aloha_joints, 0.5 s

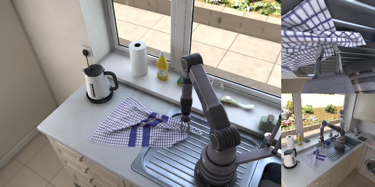R joints -6 59 122 26 16 -2, 293 55 16, -27 9 -96, -31 -95 0, 28. Camera -561 414 1272, 69 -10 -71, -22 -97 -7
[-0.109, 1.037, 2.122, 0.448, 0.274, -0.030, 0.30]

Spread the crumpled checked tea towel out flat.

[-0.110, 1.069, 2.110, 0.494, 0.250, -0.077, 0.10]
